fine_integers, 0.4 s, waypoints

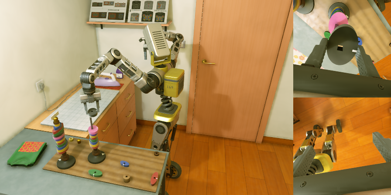R 273 -297 1256, 0 0 -100, 0 -100 0, 110. L 229 603 1205, 0 0 -100, -73 -68 0, 53. Base. Camera -535 1504 1894, 37 -80 -47, -91 -41 -2
27273,-29725,125579,-31413,24,-5,11000,22889,60333,120457,28748,-12580,4,5332,0,0,0

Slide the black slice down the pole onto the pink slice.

27263,-29737,125580,-31413,25,-6,11000,24082,61051,119386,28815,-12542,-44,5236,-5,1,0
